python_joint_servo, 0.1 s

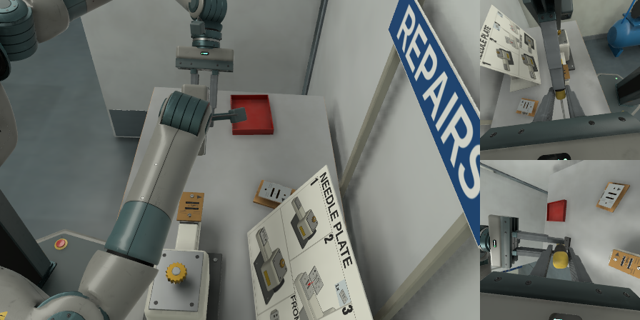R joints 76 4 -69 97 -91 68 -105, 492 257 263, -17 69 -71, 16 -69 -71, 39. L joints 77 79 -72 124 115 -61 -38, 487 281 245, 16 -65 -75, -97 -24 0, 27. Torso joints 669. Base. Camera 724 -343 870, -15 64 -75, 96 27 4
right.servo_j([1.328, 0.066, -1.199, 1.694, -1.584, 1.183, -1.837])
right.gripper.move(0.039)
left.servo_j([1.342, 1.386, -1.263, 2.161, 2.000, -1.058, -0.655])
left.gripper.move(0.027)
torso.move(0.669)
base.move(0.000, 0.000, 0.000)

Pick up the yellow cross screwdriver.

right.servo_j([1.326, 0.069, -1.200, 1.695, -1.585, 1.182, -1.840])
left.gripper.move(0.000)
